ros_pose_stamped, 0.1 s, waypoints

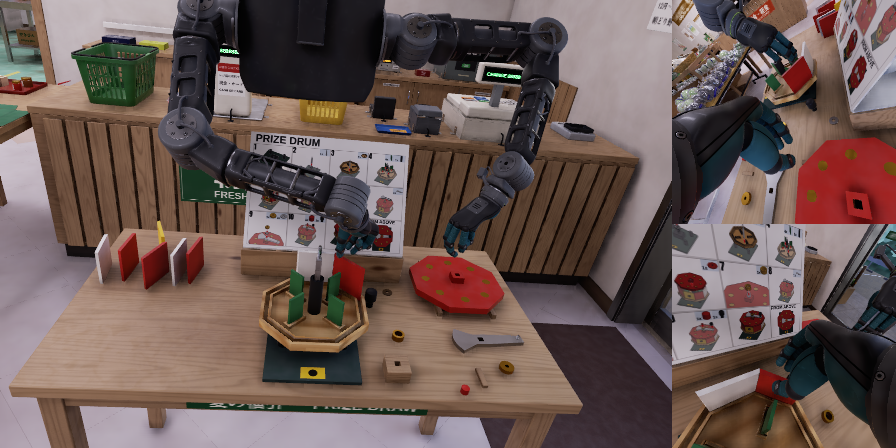R 316 115 972, -21 -20 -96, -69 73 0, 22, tips 15 28 125, 23 66 126, 7 65 125, -10 40 66. L 282 388 973, 0 0 -100, -48 88 0, 16, tips 15 -31 124, 24 -62 125, 6 -62 125, -10 -40 66. Base. Camera 1208 -11 1516, -88 9 -47, 5 99 10
right_pose: {position: {x: 0.3164, y: 0.1151, z: 0.9719}, orientation: {x: 0.365, y: -0.919, z: 0.054, w: 0.136}}
right_gripper: {position: 0.0222}
right_thumb: {thumb_x: 0.0148, thumb_y: 0.0283, thumb_z: 0.1246}
right_index: {index_x: 0.0233, index_y: 0.0656, index_z: 0.1258}
right_middle: {middle_x: 0.0066, middle_y: 0.0654, middle_z: 0.1253}
right_ring: {ring_x: -0.0100, ring_y: 0.0405, ring_z: 0.0661}
left_pose: {position: {x: 0.2819, y: 0.3884, z: 0.9726}, orientation: {x: -0.248, y: 0.969, z: 0.001, w: 0.000}}
left_gripper: {position: 0.0158}
left_thumb: {thumb_x: 0.0153, thumb_y: -0.0313, thumb_z: 0.1245}
left_index: {index_x: 0.0239, index_y: -0.0623, index_z: 0.1253}
left_middle: {middle_x: 0.0063, middle_y: -0.0621, middle_z: 0.1251}
left_ring: {ring_x: -0.0098, ring_y: -0.0404, ring_z: 0.0662}
base: {forward: 0.0000, left: 0.0000, turn_left: 0.000}

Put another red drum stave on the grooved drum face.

right_pose: {position: {x: 0.2909, y: -0.0058, z: 0.9989}, orientation: {x: 0.231, y: -0.962, z: 0.035, w: 0.143}}
right_gripper: {position: 0.0232}
right_thumb: {thumb_x: 0.0148, thumb_y: 0.0277, thumb_z: 0.1248}
right_index: {index_x: 0.0234, index_y: 0.0655, index_z: 0.1258}
right_middle: {middle_x: 0.0066, middle_y: 0.0655, middle_z: 0.1253}
right_ring: {ring_x: -0.0099, ring_y: 0.0405, ring_z: 0.0662}
left_pose: {position: {x: 0.2821, y: 0.3870, z: 0.9720}, orientation: {x: -0.246, y: 0.969, z: 0.002, w: 0.001}}
left_thumb: {thumb_x: 0.0154, thumb_y: -0.0314, thumb_z: 0.1245}
left_index: {index_x: 0.0240, index_y: -0.0632, index_z: 0.1259}
left_middle: {middle_x: 0.0063, middle_y: -0.0618, middle_z: 0.1251}
left_ring: {ring_x: -0.0098, ring_y: -0.0404, ring_z: 0.0663}
base: {forward: 0.0000, left: 0.0001, turn_left: 0.000}
